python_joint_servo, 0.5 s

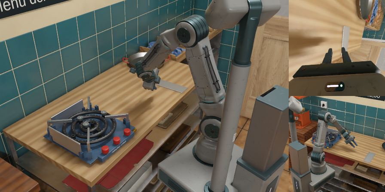R joints -21 16 -16 125 -63 43 31, 516 -91 96, 30 -63 -71, 31 -64 70, 30. Torso joints 455. Base. Camera -450 825 845, 64 -56 -53, -66 -76 0
arm.servo_j([-0.373, 0.285, -0.277, 2.176, -1.105, 0.742, 0.538])
arm.gripper.move(0.030)
torso.move(0.455)
base.move(0.000, 0.000, 0.000)

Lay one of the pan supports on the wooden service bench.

arm.servo_j([-0.337, 0.120, -0.041, 2.126, -0.435, 0.793, -0.174])
